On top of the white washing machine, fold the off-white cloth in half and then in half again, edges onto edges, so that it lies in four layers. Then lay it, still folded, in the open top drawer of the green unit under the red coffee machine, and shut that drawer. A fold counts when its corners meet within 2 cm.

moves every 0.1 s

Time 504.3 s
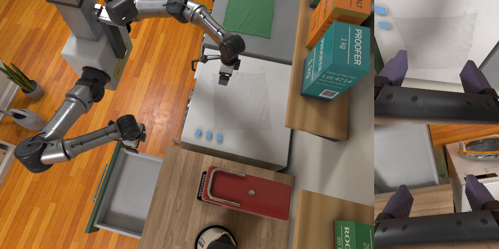C570 R446755321500600500525500597094e368705295 L543732391500600500525500597094e495702455

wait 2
R500500499
R499501497501499499500
R498502495502498499500
R498503494502497499500
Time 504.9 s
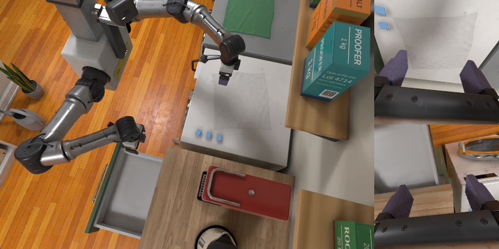C570 R445755320501600502524498597094e367707294 L543732391500600500525500597094e495702455

R498503494502496499500e495518494
R499504493503495498500e495523493
R500506493504494498500e496524493
R500508494504493498500e497529492
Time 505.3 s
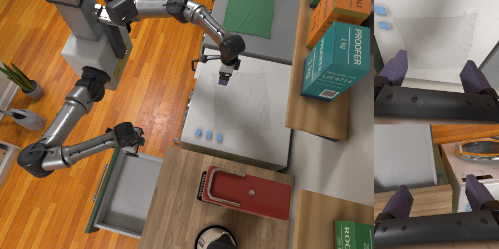C570 R445757317503600506516493598094e365716292 L543732391500600500525500597094e495702455

R502509495504491497500e500532492
R505509497504489497500e504532492
R507509499504487498500e509531492
R510510501504486498500e514532492
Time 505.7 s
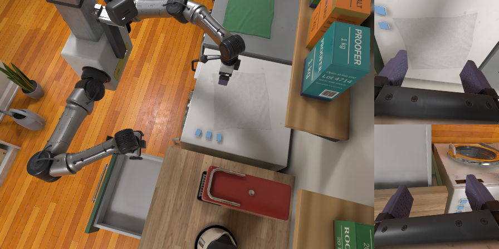C570 R447761316506599514500486599094e367730288 L543732391500600500525500597094e495702455

R513509503503484497500e519531492
R516508506502483497500e524530494
R518506508501482498500e529527495 Le500500500
R520505510500481498500e531523495
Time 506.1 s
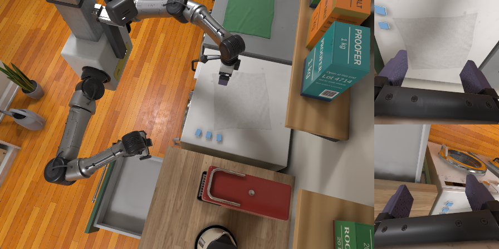C570 R452764317506598518477483596094e376743285 L543732391500600500525500597094e495701455

R522501512499480498500e536518497
R522500514498480498500e535512498
R522497514496480498500e536506500
R520495514495481499500e535502501
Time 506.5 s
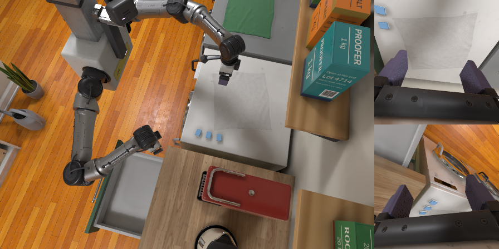C570 R463765323503599517446487583094e392749284 L543732391500600500525500597094e495702455

R519493514495482499500e535499503
R518492514495483499500e533496504
R516491513494485499500e529492504
R514491511494487499500e526491505
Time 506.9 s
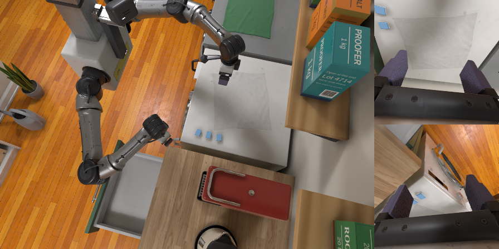C570 R470762329500599510428493569094e406747286 L543732391500600500525500597094e495702455

R512492509495488500500e521491504
R510493508495490500500e517490503
R507494506496493500500
R504495504497495500500
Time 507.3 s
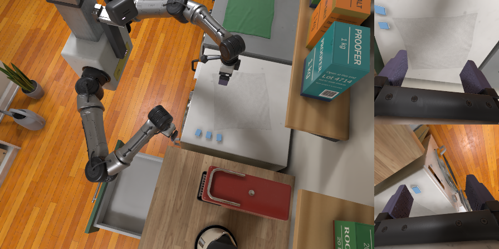C570 R475758333500600501417499556094e414743288 L543732391500600500525500597094e495702455

R503498503
hold
R500500500
hold
hold
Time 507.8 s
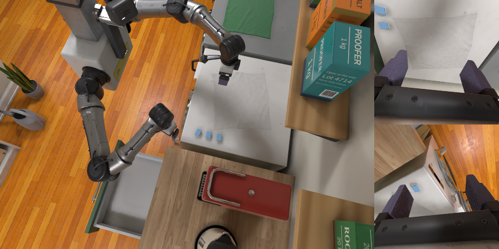C570 R476757333500600500416500554094e416743288 L543732391500600500525500597094e495702455

hold
B500491500
B500476500
B500462500
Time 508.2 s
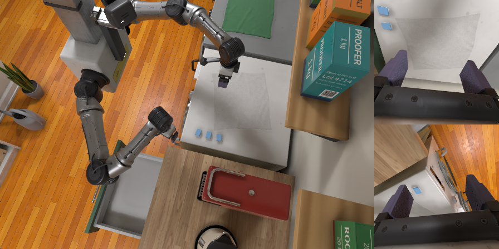C570 R475758328500600500416500554094e415743284 L542732386500600500525500597094e494702451

B500455500
B500458500
B500470500
B500487500
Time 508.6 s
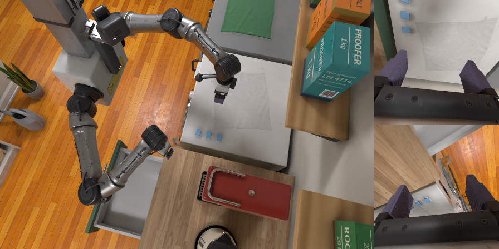C570 R470757312500600500416500554094e411743267 L537732369500600500525500597094e489702434

hold
hold
hold
hold
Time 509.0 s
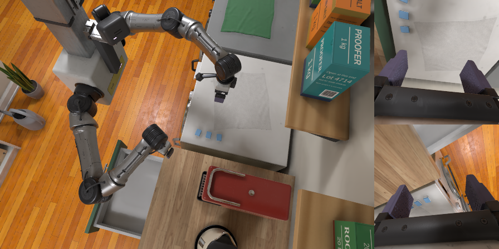C570 R471757313500600500416500554094e411743267 L538732370500600500525500597094e489702434

hold
hold
hold
hold
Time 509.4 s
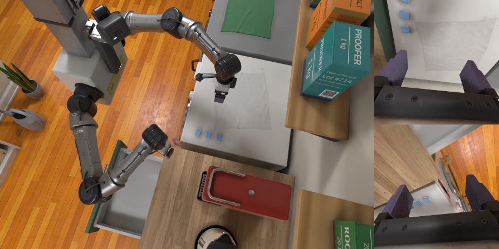C570 R470757312500600500416500554094e411743267 L537732370500600500525500597094e489702434

R510503507500497500500e509495503 L500507507500506500500
R523506515500494500500e520487507 L500516517500513500500
R538509525500491500500e535482514 L501527529500521500500
R549512532500488500500e547487521 L500536538500528500500
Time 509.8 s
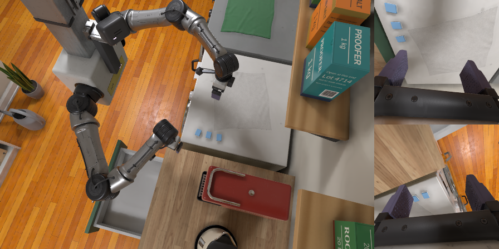C570 R483760320499600500411499545094e419738270 L537741379500600500547500588094e494701445

R555514535500486499500e553496527 L500541542500532500500
R556514536500486499495e555502533 L500542543500532500500
R556514537500486499500e553504537 L499542543500533501500
R555516536500486500463e548504539 L499543543500533501464
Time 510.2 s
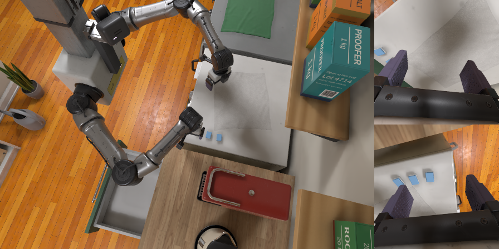C570 R507766335499600500403499525093e442738283 L537759397500600500584500555094e500707468

R552520534500487500500 L500542543500532500500
R549525532500489499460 L500541542500530500460
R545531530500490499460 L499541540500528501460
R540533527500491499461 L499539537500525500460e499519533
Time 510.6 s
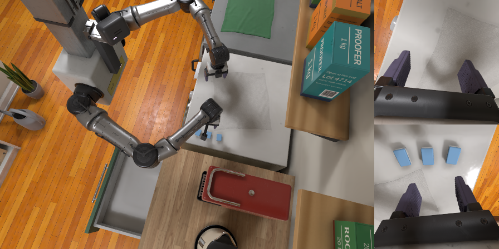C570 R528778349499600500400499508057e459742301 L537777415500600500599500513081e503718487

R531528520500493499500 L500530529500519500460
R521519514500495499500 L500520519500512500460
R511509506 L500510508500506500464
R504503501 L500503502
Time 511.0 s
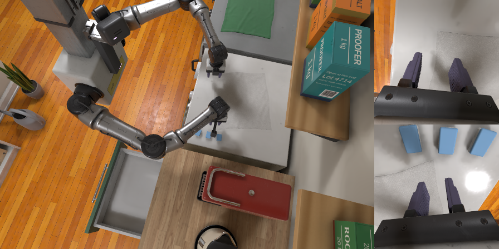C570 R535785354499600500400500502031e466746311 L537785422500600500600500497049e502723494

hold
R500500500
R500501501 L500501500
R502505503500501500500 L501505497500498500500
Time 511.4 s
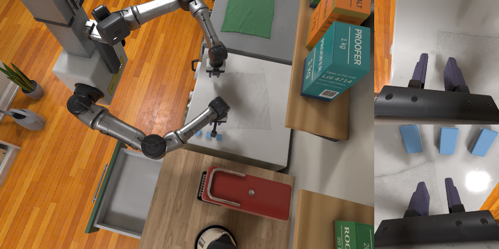C570 R536785354500600500400500503031e466746311 L537785422500600500600500497031e502723494

R504511506500502500500 L502511494500496500500
R505519510501503500500 L504519491501494500500
R506524513501503500500 L505524490501493500500
R505522511500502500500 L504522492500494500500
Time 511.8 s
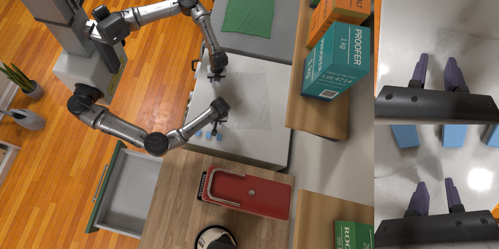C570 R538793358500600501400500507031e468750315 L539793418500600501600500506031e504727490

R504517507500502500500 L503516495
R502511503e501502503 L501511498500499500500
R500506501 L500506499500499500500
hold
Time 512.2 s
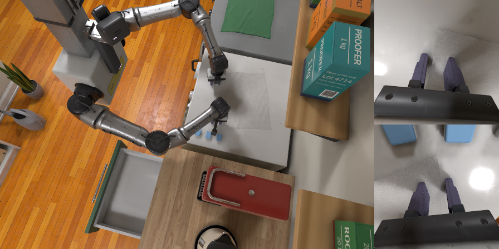C570 R539797359500600501400500508031e469751317 L540797417500600500600500509031e505729488

hold
hold
R500502499500500500469 L499502500500500500469
hold
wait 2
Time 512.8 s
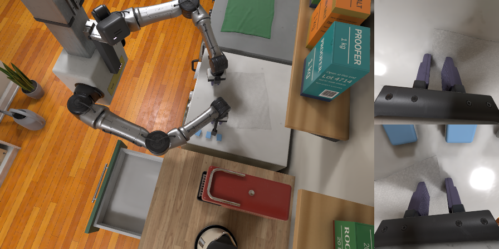C570 R539797359500600501400500508029e469751317 L540797417501600500600499509018e505729488

hold
hold
L499502501
hold
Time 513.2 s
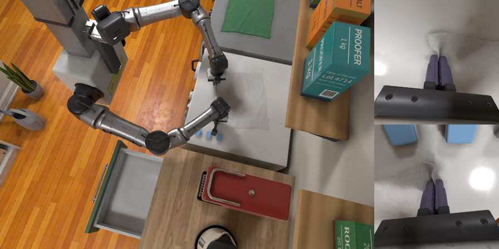C570 R539797359500600501400500508003e469751317 L540797417501600500600499509003e505729488

hold
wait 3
R495498503 L497498502500502501500
R491493506 L494493505500503501500
R484486512500501500500 L489486511500504500500e495488513
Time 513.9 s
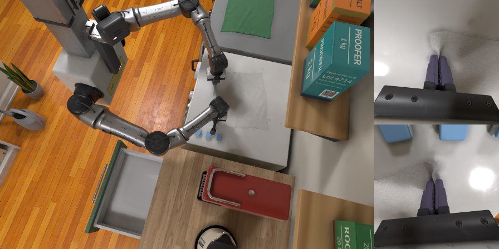C570 R537796360500600501400500508003e468751316 L539796418500600500600500507003e504729490

R477481517500503500500 L484481516500506500500
R470479521500504500500 L480479520500507501500
R466479523500504501500 L477479523500508501500
R464479525500504501500 L476479523500508500500
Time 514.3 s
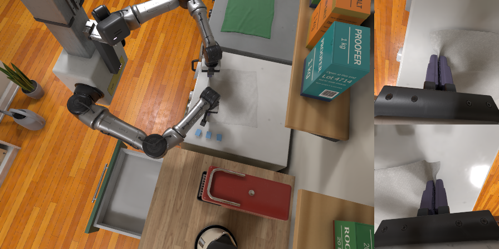C570 R525787369501600500401501513003e467748312 L530787427500600500600500497002e500723501

R464479525500505501500e499488497 L477479523500508500500
R465479525500505501500 L477480523501508501500e485488527
R465479524500505501500 L476480523501507501500e484489526
R465480525501505501500 L476480523500507500500e483492526
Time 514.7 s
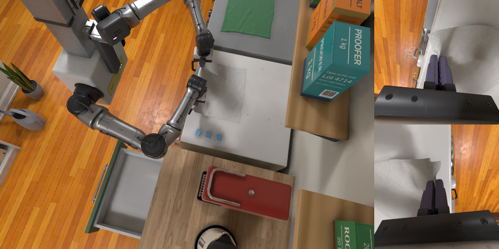C570 R510778380501600500402501520003e466743312 L520778437500600500599500485002e494718513

R466481525501504501500 L477481522500508501500
R473484520500503500500 L482484517500507501500
R482489513500502500500 L489489511500505500500
R491494506 L495495506
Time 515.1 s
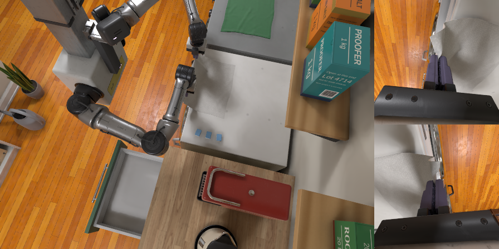C570 R498772389501600500403501525003e468740314 L513771444500600500597500476002e488717522

R497498502
L500500500
hold
R500500500
hold
R501500500 L502499499
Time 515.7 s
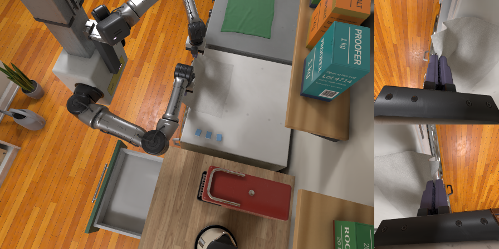C570 R498771389500600501403500525003e468740314 L512771445500600500597500475002e487717522

R509498498 L509498498
R519497495 L519497496
R533497492500501500500 L533497493500501500500
R543498490 L544498490e514498477
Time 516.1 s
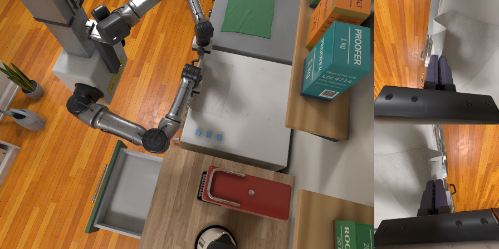C570 R508770386500600501403500526003e469739316 L523770443499600500597501475002e490717519

R548504489 L548505489e516500473
R548512488 L548512489e517506472
R544520488 L544520489e517512472
R540525489 L540525489e516515472
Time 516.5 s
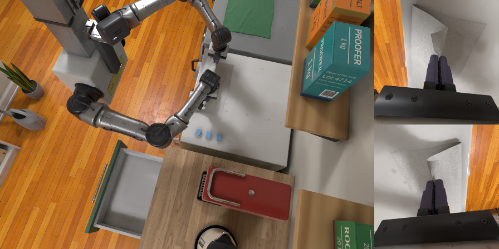C570 R526774382499600501403499526003e471741322 L540774438499600500597501475002e497719506

R536529491 L536529490e515517473
R531531492499500500500 L532530492
R526529493 L527529494
R522527495 L522527495
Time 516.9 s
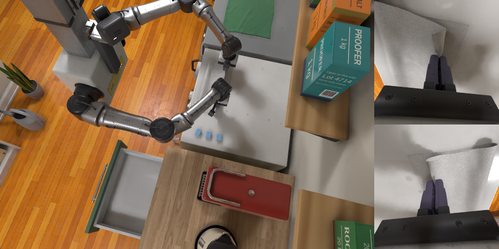C570 R541788378499600500403499526003e474746330 L556788434499600500597501475002e503727496

R517523496 L517523495
R512519497 L512518496
R508513498 L507512498
R504507499500501500528 L504507500500500500528
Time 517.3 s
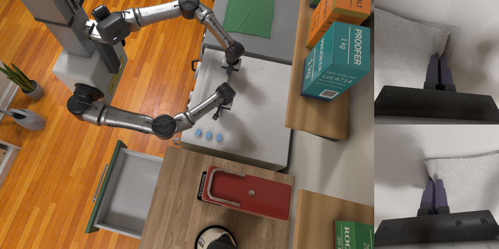C570 R545795376499600500403499526003e475750335 L560795433500600500597500475002e505733491

R501503500 L502503500
hold
hold
hold
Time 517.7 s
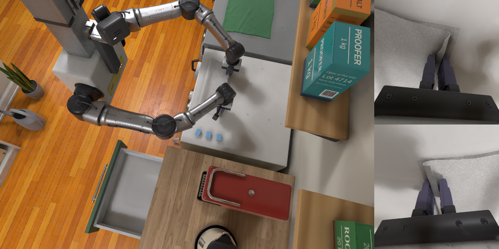C570 R545796376499600500403499526019e475750335 L561796433500600500597500475015e505733490

hold
hold
hold
hold
hold
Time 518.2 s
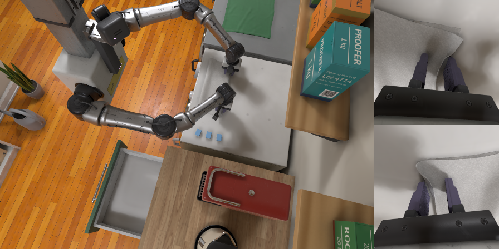C570 R545796376499600500404499526031e475750335 L561796433500600500597500475030e505733490

R500493500 L500494500
R499485499 L499487500
R491478496 L499480501500495500500e498488502
R479475491500500500503e492487470 L498479504500489500500e497484504
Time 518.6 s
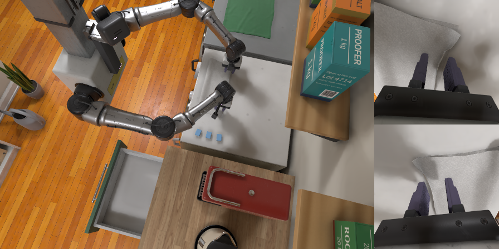C570 R543789376500600500403500526031e475748333 L560789433500600500598500480030e504730491

R461479482e484491452 L495484507500479500500
R447484476500499500505e477496442 L493492509500470500503
R439487473e471498440 L492496510500465500500
R437487473500500501506e469498446 L491497511500464501504
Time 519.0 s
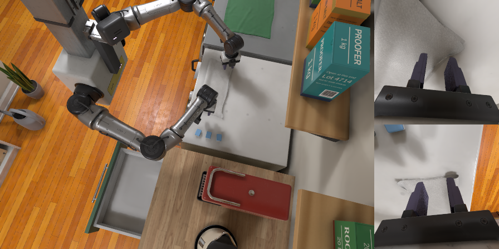C570 R523782367501600500403501525036e465745310 L558786436500600500598500518033e502726495

R437486473500500501500e466496450 L492495512500464500500
R438486474 L493496511500463500500
R437487473 L493497511500463500500
R437487473500499501504 L492497511500464501500
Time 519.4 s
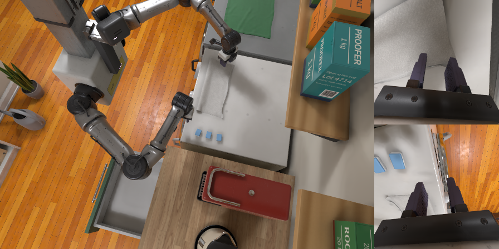C570 R493775354501600500403501525041e450743290 L554784442500600500570500572034e500723501

R438487473 L492496511500464501500e494492511
R441488474 L493496511500466500500e494491510
R453490479 L494497508500473500500e495494508
R467493486 L496499506500481500500e497497505
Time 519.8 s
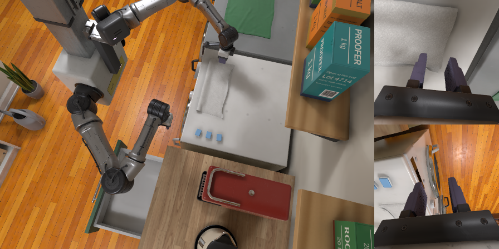C570 R470770345501600500403501525041e432741276 L551783446500600500531500595034e498720506

R484496493 L499499503500491500500
R495499498
hold
hold
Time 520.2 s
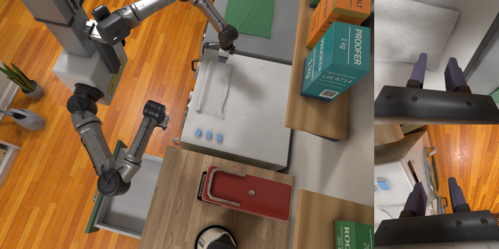C570 R467770344500600500403500524041e428741274 L551782447500600500526500596034e497720506

L499507501
L500515501498499501500
L500523502497499501500
L500528503496500501500
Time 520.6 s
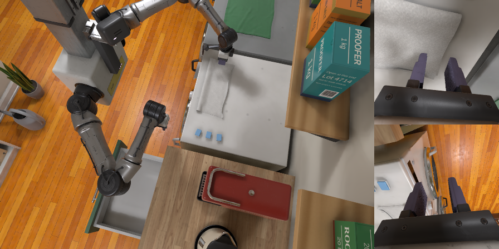C570 R467770344500600500403500524041e428741274 L551790447499600497526503597034e498723507

L499525503
L499518501
L500511500499500500500
L500507500499500500490
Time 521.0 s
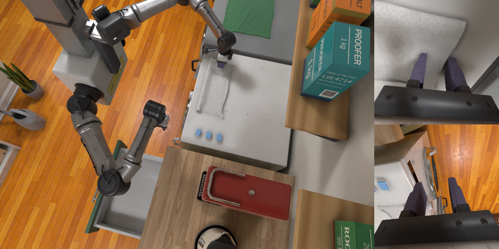C570 R467770344500600500403500524041e428741274 L551797448498600495526506596034e498728508

L499503498500500500500
L499502495500500500479e502497495
L498502491
L497502490
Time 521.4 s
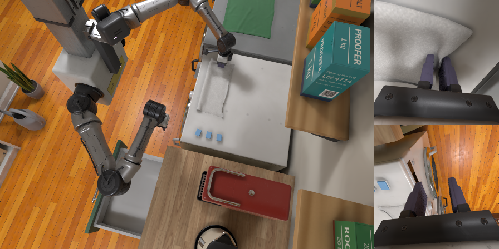C570 R468770344500600500403500524041e428741274 L550797445499600494526506596014e499727507

L498502495500500501497
L498502499500500501493
hold
L499503500
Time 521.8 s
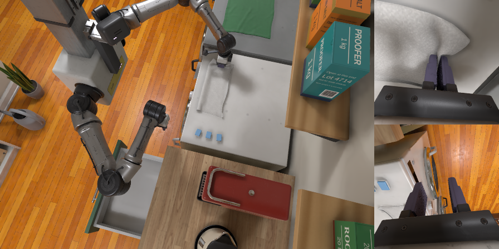C570 R468770344500600500403500524041e428741274 L550797445498600494526506596005e499727506

L499502500501500500500
hold
hold
R500500500
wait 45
L499501500
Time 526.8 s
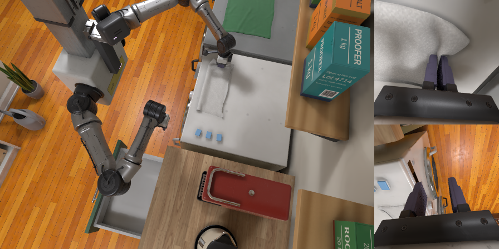C570 R468770344500600500403500524041e428741274 L550797445498600495526506596005e499727506

L499496499501500500500
L499489496502500500500
L498478492504500499500
L498469489506500498500
